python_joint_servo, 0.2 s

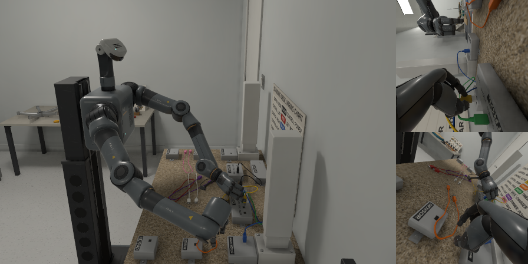R joints 30 52 -3 37 -96 99 64, 524 -472 75, 1 3 -100, 7 100 4, 11, tips 17 27 124, 25 66 125, 6 44 75, -13 40 66. L joints 80 7 -117 54 -35 -32 94, 657 -210 86, 86 -5 -51, -9 96 -26, 1, tips 18 -34 123, 24 -57 125, 6 -45 63, -14 -43 56. Torso joints 648. Base. Camera 497 -1399 808, -3 94 -34, 100 3 0
right.servo_j([0.517, 0.916, -0.060, 0.647, -1.670, 1.724, 1.111])
right.gripper.move(0.011)
right.move_thumb(0.017, 0.027, 0.124)
right.move_index(0.025, 0.066, 0.125)
right.move_middle(0.006, 0.044, 0.075)
right.move_ring(-0.013, 0.040, 0.066)
left.servo_j([1.397, 0.119, -2.050, 0.945, -0.615, -0.555, 1.635])
left.gripper.move(0.001)
left.move_thumb(0.018, -0.034, 0.123)
left.move_index(0.024, -0.057, 0.125)
left.move_middle(0.006, -0.045, 0.063)
left.move_ring(-0.014, -0.043, 0.056)
torso.move(0.648)
base.move(0.000, 0.000, 0.000)

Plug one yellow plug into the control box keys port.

left.servo_j([1.398, 0.121, -2.050, 0.947, -0.614, -0.556, 1.634])
left.gripper.move(0.000)
left.move_thumb(0.020, -0.042, 0.121)
left.move_index(0.023, -0.049, 0.122)
